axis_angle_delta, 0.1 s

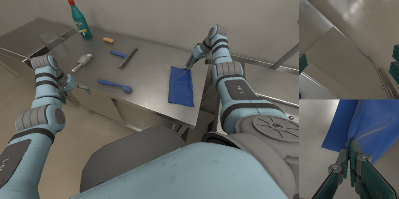R 517 -473 66, 25 17 -95, 3 98 18, 2. L 552 212 39, 0 0 -100, 0 100 0, 120. Camera 84 -26 564, 50 -20 -85, -37 -93 0

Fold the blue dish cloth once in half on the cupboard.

right position: 0.1 -1.7 -0.8; rotation: 0.28 -0.24 -0.93 8.6; gripper: 0.5
left position: 0.0 0.0 0.0
